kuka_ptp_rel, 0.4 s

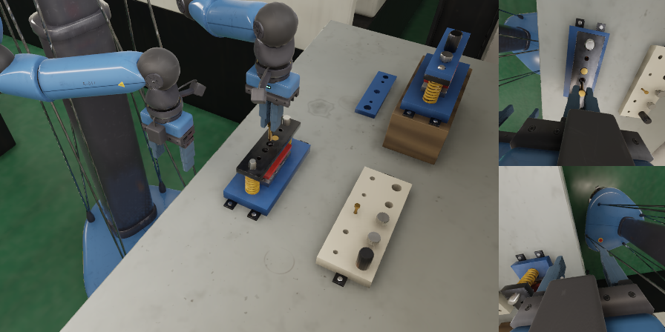R joints -40 -13 113 0 -100 115, 289 -40 99, 0 0 -100, -97 -26 0, 68. L joints -14 -1 113 0 -112 119, 406 136 164, 0 0 -100, 97 26 0, 13. Torso joints 823. Base. Camera 878 -406 789, -48 49 -73, 71 71 0

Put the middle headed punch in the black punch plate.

R: PTP_REL {A1 -0.03, A2 -0.04, A3 0.05, A4 -0.01, A5 0.01, A6 0.02}
L: PTP_REL {A1 -0.08, A2 -0.71, A3 -2.11, A4 -0.01, A5 2.83, A6 0.08}
L: GRIP(6.6)
